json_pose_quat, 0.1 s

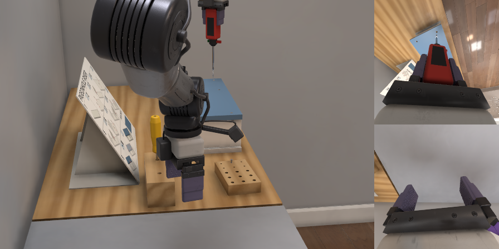R -20 -290 997, 0 0 -100, 72 -69 0, 94. L -404 638 1124, 0 1 -100, 100 -1 0, 42. Base. Camera 439 -1121 1477, -45 82 -36, 88 47 -1
{"right": {"position": [-0.020, -0.290, 0.997], "rotation": [0.001, 0.921, 0.391, 0.002], "gripper": 0.094}, "left": {"position": [-0.404, 0.638, 1.124], "rotation": [0.003, -0.709, -0.705, -0.004], "gripper": 0.042}, "base": [0.000, 0.000, 0.000]}

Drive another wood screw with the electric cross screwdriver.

{"right": {"position": [-0.020, -0.289, 0.997], "rotation": [0.000, 0.920, 0.391, 0.002]}, "left": {"position": [-0.405, 0.638, 1.125], "gripper": 0.032}}
